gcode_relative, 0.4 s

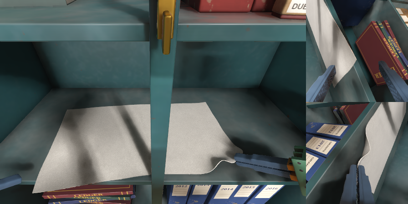R 339 -206 24, 56 59 -57, 39 42 82, 2. L 250 275 25, 67 -44 -60, -50 33 -80, 80. Head 0 38. Camera 137 0 351, 79 0 -61, 0 -100 0

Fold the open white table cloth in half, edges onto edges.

T1 G91 G1 X0.0 Y0.0 Z0.0 A0.0 B0.0 C0.0 S0.0
T2 G91 G1 X18.3 Y-15.5 Z-11.2 A-0.4 B0.5 C-1.9 S59.8
